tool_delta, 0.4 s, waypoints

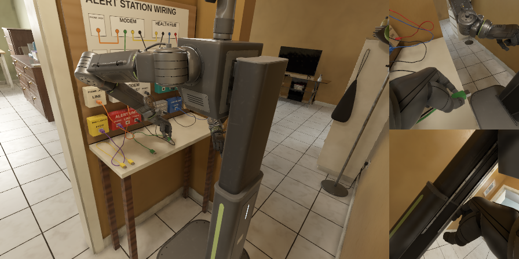R 172 530 817, 10 82 -56, 2 -57 -82, 17, tips 13 19 105, 12 60 106, 5 37 63, -8 34 55, -18 33 50. L -102 499 905, 27 88 -39, -58 -17 -80, 4, tips 17 -27 105, 13 -50 106, 5 -38 52, -9 -36 47, -18 -35 43. Base. Camera 1386, 3 44 90, 100 -7 0

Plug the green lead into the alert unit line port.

R500500500500500500499t500500500i500500500m500499500r500500500l500500500 L502499500500499500496t498486495i503515494m500500500r500500500l500500500 B500500500
